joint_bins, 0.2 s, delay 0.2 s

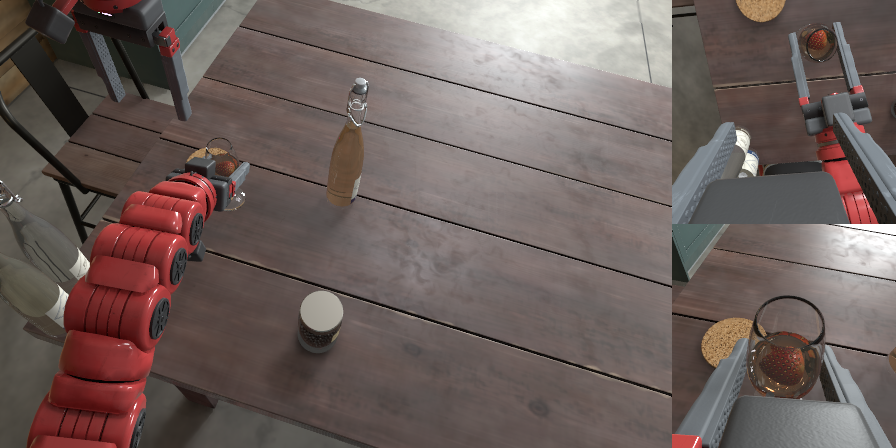R joints -9 6 -5 24 -11 -19 -1, 728 -49 135, 83 11 -54, 13 -99 0, 53. L joints 18 32 -23 5 6 -38 30, 667 3 309, 0 0 -100, 0 -100 0, 80. Torso joints 731. Camera 311 -307 713, 54 8 -84, 28 -96 9

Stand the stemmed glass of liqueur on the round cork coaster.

125 129 126 125 118 130 136 160 128 128 128 128 128 128 128 255 128
